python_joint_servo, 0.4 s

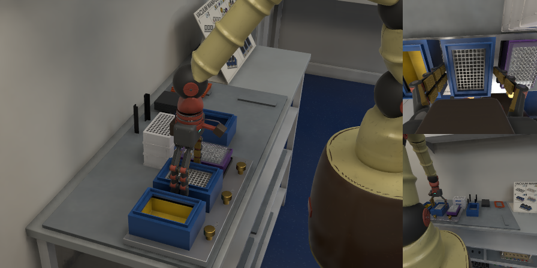R joints -8 12 35 98 0 36 22, 541 73 946, 0 0 -100, -25 -97 0, 118. Torso joints 262. Base. Camera 443 1133 1752, 5 -84 -53, -100 -8 3
arm.servo_j([-0.141, 0.204, 0.606, 1.705, 0.002, 0.627, 0.390])
arm.gripper.move(0.118)
torso.move(0.262)
base.move(0.000, 0.000, 0.000)

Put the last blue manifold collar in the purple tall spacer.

arm.servo_j([-0.138, 0.190, 0.597, 1.708, 0.002, 0.646, 0.387])
arm.gripper.move(0.121)
